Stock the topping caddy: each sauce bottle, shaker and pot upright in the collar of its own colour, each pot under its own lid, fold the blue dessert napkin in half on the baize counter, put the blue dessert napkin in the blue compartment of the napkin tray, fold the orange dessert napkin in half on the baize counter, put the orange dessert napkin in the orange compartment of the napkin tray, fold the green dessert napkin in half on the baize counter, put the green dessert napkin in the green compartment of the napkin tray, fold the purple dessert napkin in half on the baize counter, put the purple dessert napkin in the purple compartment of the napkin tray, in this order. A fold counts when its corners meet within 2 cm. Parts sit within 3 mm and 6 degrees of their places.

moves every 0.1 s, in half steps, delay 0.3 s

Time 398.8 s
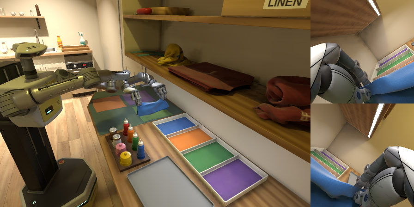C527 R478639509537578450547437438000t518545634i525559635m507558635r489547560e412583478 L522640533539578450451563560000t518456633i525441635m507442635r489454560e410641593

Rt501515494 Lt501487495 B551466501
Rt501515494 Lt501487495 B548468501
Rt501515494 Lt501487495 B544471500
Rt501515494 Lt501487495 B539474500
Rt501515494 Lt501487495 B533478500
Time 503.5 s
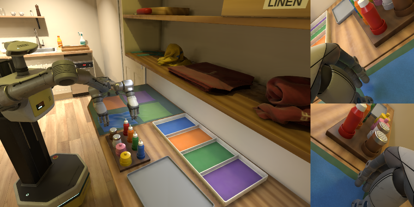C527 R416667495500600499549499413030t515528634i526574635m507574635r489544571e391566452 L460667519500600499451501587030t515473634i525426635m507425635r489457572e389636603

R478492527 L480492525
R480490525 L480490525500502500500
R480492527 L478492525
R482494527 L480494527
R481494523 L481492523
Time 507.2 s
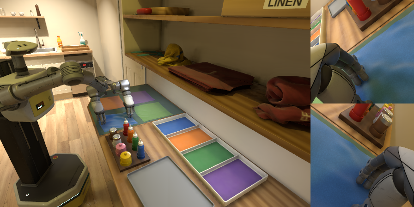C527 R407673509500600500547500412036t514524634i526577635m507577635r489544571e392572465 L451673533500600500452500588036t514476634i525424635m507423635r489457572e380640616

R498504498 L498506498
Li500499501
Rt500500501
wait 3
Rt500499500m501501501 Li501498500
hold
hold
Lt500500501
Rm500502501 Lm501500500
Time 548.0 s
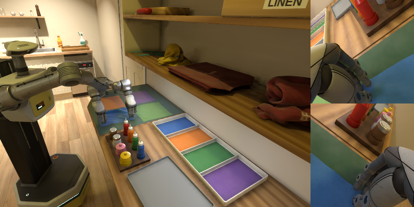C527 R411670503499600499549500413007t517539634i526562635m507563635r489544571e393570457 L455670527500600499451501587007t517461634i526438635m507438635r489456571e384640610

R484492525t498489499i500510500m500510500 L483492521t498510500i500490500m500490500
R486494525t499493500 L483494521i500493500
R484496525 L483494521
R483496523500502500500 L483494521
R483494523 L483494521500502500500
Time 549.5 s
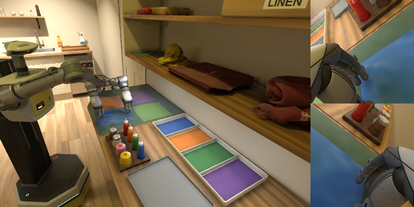C527 R402668518500600499548499412036t514525634i526577635m507577635r489544571e391571471 L447668541500600499452501588036t514476634i526423635m507423635r489456571e375639623

R500504500 L498504498
R500508500502500500500 L500508498
R500512498 L500512498502500502500
R498514498 L500512496
R498512498 L500510496
R498508498 L498508498
R498504498 L498504498
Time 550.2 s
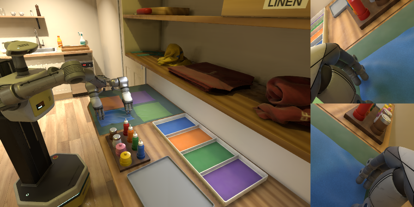C527 R402670519500600500548500412036t514525634i526577635m507577635r489544571e391573472 L447671541499600500452500588036t514476634i526423635m507423635r489456571e375640622

hold
hold
hold
R498500500 L498500498
R498502500 L498504498
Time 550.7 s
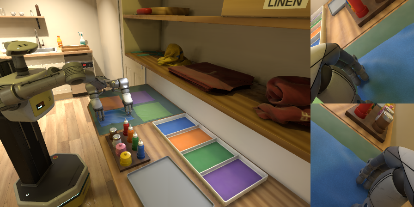C527 R402672519500600500548500412036t514525634i526577635m507577635r489544571e391574472 L447672541499600500452500588036t514476634i526423635m507423635r489456571e375641622

R498504498 L498506498
R498506498502502500500 L496506498
R498506498 L496506500
R500506498500500500500 L498508500
hold
Rm500501501 Lm500500501
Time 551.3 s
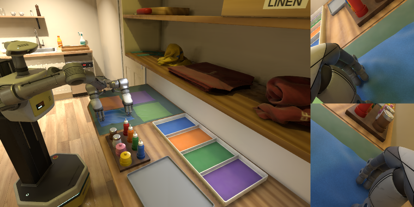C527 R402673519500600501547500412036t514525634i526577635m507577635r489544571e392574472 L447673541499600500452500588036t514476634i525423635m507423635r489456571e375641622

hold
Ri499501501 Lm501499501
R498504498 L498506500
Li500499501
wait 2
Rm500502501 Li500499500
Rt500499500 Lm500499500
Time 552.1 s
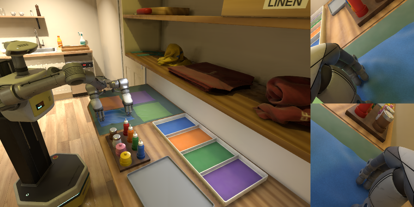C527 R402673519500600500548500412036t514524634i525577636m507577635r489544571e392574472 L447673541499600499452500588036t514476634i526423636m507423635r489456571e375641622

Ri500502500
Rt501504500i500496500m500497500 Lt501496500i500504500m500504500
Rt501508500i500495500m500493500 Lt501495500i500508500m500507500
Rt502510500i500495500 Li500505500
Rt501505500i500494500 L496508500t501495500i500501500m500505500
Rt501505500i500493500m500495500 Lt501496500m500505500
R498504500t500503499i500496499m500498500 Lt501496500
Rt501510498i499492498m500495499r500500498 Lt500498499i500503499m499501499
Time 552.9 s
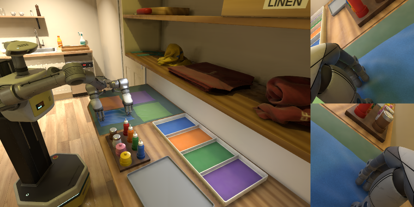C527 R402673518500600500548500412026t515530635i526575636m507571635r489544571e392574472 L447673541499600499452501588027t515471634i526426636m507429635r489456571e375642622

Rt501516495i498489497m500493497r500500497 Lt501491498i499508499m499504499r500500498
Rt501516495m500492497r500500497 L496506500t501485496i499511498m499507497r500500497
Rt500511496i499492498r500500497 Lt501485496i499512498r500500497
R496502500t499503499i500496499r500500497 Lt500489497i499509498m500506498r500500497
Rt499499501i500498500m500500501r500500497 Lt499494498i500506499r500500497
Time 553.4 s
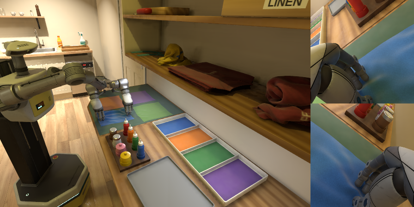C527 R402673518500600500548500412005t518544632i525566634m507563633r489544569e392575472 L447673541499600499452501588017t516464633i525426635m506434635r489456570e375642622

Rt498496502i500499500m500501501r500501497 Lt499498499r500500497
R498502500t498495502i500500501r500501497 Lt499501500i500502500m500502500r500499497
Rt498495502m500501501r500501497 Lt498503502i500500501m500501501r500499497
Rt499496501m500502501r500501499 Lt498505502i500499501m500499501r500499497
Rt499497501i501501500r500500501 L498504500r500499498
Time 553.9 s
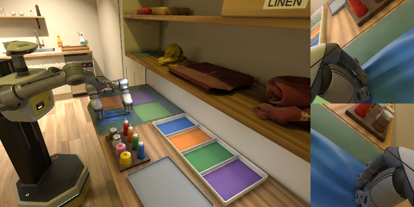C527 R402673519500600500548500412000t518546631i525564634m507561633r489544565e392574472 L447673541499600499452500588000t518453630i525436634m506440633r489456565e375642622

Rt499497501m500501501r500499503 Lt499503501m500499501r500500501
Rr500499504 Lt499503501r500500503
Ri500501501 Lr500501504
Rt500501500i500500501m500499500r500500503 Lt500499500m500501500r500501503
R498502500t500506498i499497499m500497499r500500501 L498504500t500493498i500503500m500503499r500500501
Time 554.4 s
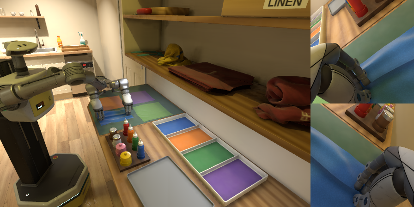C527 R402673519500600500548500412006t517541633i525564634m507562634r489544565e392575472 L447673541499600499452500588004t517459633i525436634m506439634r489455563e375642622

R498500500t501513495i499494498m500494497r500501498 L498502500t501487495i499505498m500506497r500499498
Rt501513496i499493498m500494498 Lt501487495i499506498m500506497r500499497
R498498498t500509497r500500497 L498500498t500491497
R500496498t500508497r500501497 L498498498t500492497r500499497
Rt500509497i499494498m499496498 L498496498t500492497
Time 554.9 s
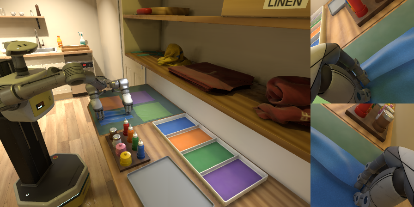C527 R402673519500600500548500412000t518546631i525562634m507559633r489545566e392575472 L447673541499600499452500588000t518454631i525438634m507442633r489455565e375642622

Rt500509497r500501497 Lt500492497r500499498
Rt500509496r500501497 Lt500492497
Rt500510496m500495498 Lt500492497r500499499
Rt500510496 Lt500492497
Rt500510496 Lt500492497
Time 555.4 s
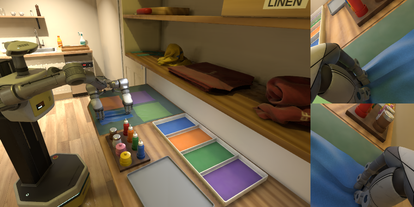C527 R402673519500600500548500412000t518547632i525561634m506558633r489546562e392574472 L447673541499600500452500588000t518453632i525438634m507442633r489454561e375641622

Rt500510496 Lt500492497
Rt500510496 Lt500492497
Rt500510496 Lt500492497
R498498498t500510496 Lt500492497
R498496498t500510496 L498496498t500492497
R496494498t500510496 L498494498t500492497
R496492498t500510496 L498492498t500492497
R496488498t500510496 L498490498t500492497
R498486498t500510496 L498486498t500492497
R498486498t500510496 L498482498t500492497
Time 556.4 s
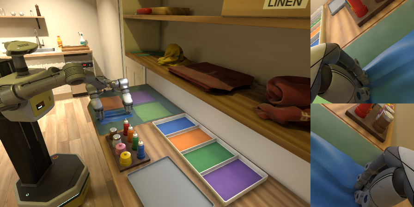C527 R402672519500600500548500412000t518547632i525561634m506558634r489547560e391574472 L447672541499600500452500588000t518453632i525438634m507442633r489453560e375641622

R498484498t500510496 L498480500t500492497
R498482498t500510496 L498480500t500492497
R498480498t500510496 L498480500t500492497
R498480498t500510496 L500480500t500492497
R498480498t500510496 L500478500t500492497
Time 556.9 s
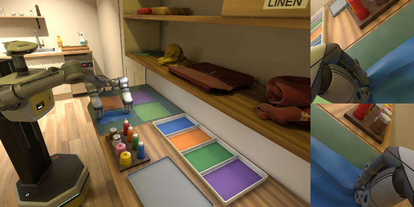C527 R402669519500600500548500412000t518547632i525561634m506558634r489547560e391571471 L447669541499600500452500588000t518453632i525438634m507442633r489453560e376639622

R498484498t500510496 L500482498t500492497
R498490498t500510496 L498488498t500492497
Rt500510496 Lt500492497
Rt500510496 Lt500492497
Rt500510496 Lt500492497
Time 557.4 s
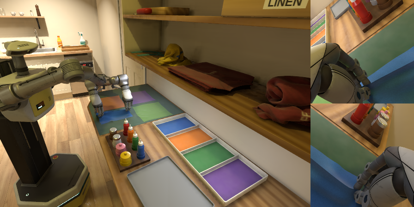C527 R402664519500600500548500412000t518547632i525561634m506558634r489547560e390569470 L447664541499600500452500588000t518453632i525438634m507442633r489453560e377637622

Rt500510496 Lt500492497
R498496498t500510496 L498496498t500492497
R500490498t500510496 L498490498500500498500t500492497
R500482498498498498500t500510496 L496482500498500498500t500492497
R500474498496498498500t500510496 L496474500498498498500t500492497
R498468500496498498500t500510496 L496470500496498498500t500492497
R498466500496498496500t500510496 L496466498496498496500t500492497
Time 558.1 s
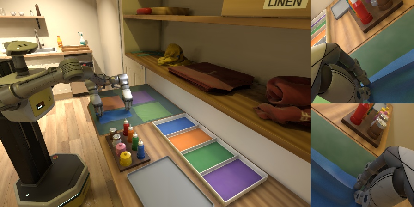C527 R402663519500600500548500412000t518547632i525561634m506558634r489547560e390568470 L447663541500600499452500588000t518453632i525438634m507442633r489453560e377636623

R498464498496496496500t500510496 L496464498496498496500t500492497i499505499
R498462498496496498500t500510496 L496462498496496496500t500492497
R500462496494498498500t500510496 L496462498494498498500t500492497
R500462494494500496500t500510496 L498462496494500496500t500491497i500506498m500505498
R500462494494500494500t500510496 L500464496494500496500t500491497
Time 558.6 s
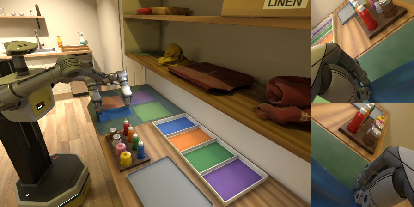C527 R402655519503600496550495414000t518547632i525561634m506558634r489547560e387562470 L447655541502600496450505587000t518453632i525438634m507442633r489453560e376634624

R501462492494500496500t500510496 L500464494494500496500t500491497
R503464490494500496500t500510496 L502464494494500496500t500490496m499506498
R505466486494500496500t500510496 L503466490494500496500t500490496
R505470484492500497500t500510496 L503470486494500496500t500490496
R507474480494500496500t500510496e488478499 L505474482494500496500t500490496
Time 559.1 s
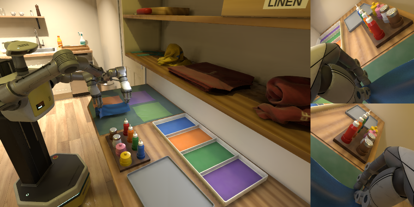C527 R403645517505599491550489414000t518547632i525561634m506558634r489547560e384556470 L447646541505599490450511586000t518453632i526439635m507443634r489453560e377631625

R508478475494500496500t500510496e482470499 L509478477494500496500t500490496
R510480471496500496500t500510496e480468497 L510480473496500496500t500490496i498506498
R510482469496500496500t500510496 L512480471496500496500t500490496
R512484469494500496500t500510496 L512482471496500496500t500490496
R514488469t500510496 L512486471496500498500t500490496
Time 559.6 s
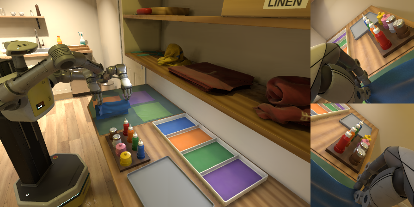C527 R406638512508598485550483415000t518547632i525561634m506558634r489547560e380549469 L449640536508598485450517585000t518453632i526439635m506443634r489453560e379630622

R514488469498500498500t500510496 L512488469496500498500t500490496
R514490467t500510496 L514492469t500490496
R514494467t500510496 L514494469t500490496
R514496467t500510496 L514496467t500490496
R514498467t500510496 L514498467t500490496
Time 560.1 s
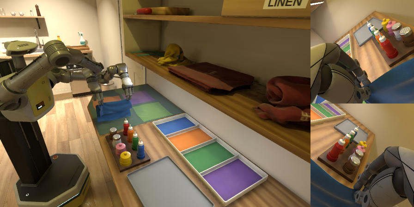C527 R410635504511598482550479416000t518547632i525561634m506558634r489547560e379546463 L453636529510598481451521585000t518453632i525439635m506443634r489453560e384629616

R514498467t500510496 L514498467t500490496
R514498467t500510496 L514496467t500490496
R514498467t500510496 L512496467t500490496
R512498471t500510496 L510498471t500490496
R509498477t500510496 L508496475t500490496
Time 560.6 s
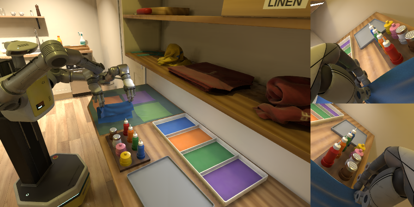C527 R414635496511598482550479416000t518547632i525561634m506558634r489547560e380545456 L458636521510598481451521585000t518453632i525439635m506443634r489453560e388628609

R505498484t500510496 L505498482t500490496
R503498490t500510496 L503498488t500490496
Rt500510496 Lt500490496
Rt500510496 Lt500490496
Rt500510496 Lt500490496
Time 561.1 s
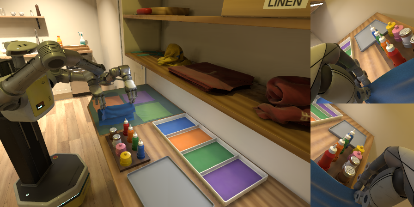C527 R417635490511598482550479416000t518547632i525561634m506558634r489547560e380545451 L461636515510598481451521585000t518453632i525439635m506443634r489453560e391628604

Rt500510496 Lt500490496
Rt500510496 Lt500490496
Rt500510496 Lt500490496
Rt500510496 Lt500490496
Rt500510496 Lt500490496
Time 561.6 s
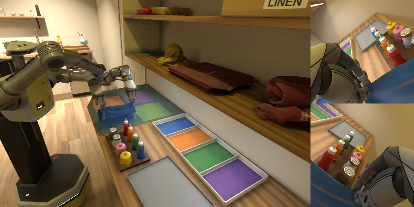C527 R417635490511598482550479416000t518547632i525561634m506558634r489547560e380545451 L461635514510598481451521584000t518453632i525439635m506443634r489453560e391628604

Rt500510496 Lt500490496
Rt500510496 Lt500490496
R498502500t500510496 L496502500t500490496
R496508502t500510496 L494506502t500490496
R494514504t500510496 L492512505t500490496
